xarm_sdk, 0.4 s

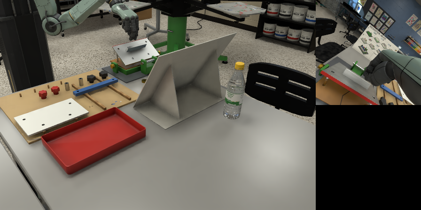R 535 201 1074, 17 -3 -98, 96 -22 17, 0, tips 19 54 147, 29 62 150, 6 58 148, -14 52 67. Base. Camera 1441 -847 1502, -50 70 -51, 81 59 1
arm.set_servo_cartesian([534.6, 201.4, 1074.4, 169.9, -0.3, 77.2])
arm.set_gripper_position(0)
arm.move_thumb(18.5, 54.2, 146.8)
arm.move_index(28.5, 62.1, 150.0)
arm.move_middle(5.6, 58.5, 148.0)
arm.move_ring(-13.6, 51.6, 67.2)
base.move(0.0, 0.0, 0.0)

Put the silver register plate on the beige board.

arm.set_servo_cartesian([541.8, 205.3, 1067.8, 179.5, -0.3, 77.1])
arm.move_thumb(21.5, 64.2, 141.3)
arm.move_index(28.5, 57.5, 146.5)
arm.move_middle(7.1, 57.5, 145.0)
arm.move_ring(-13.6, 50.1, 71.2)
base.move(-0.1, 0.0, 0.0)
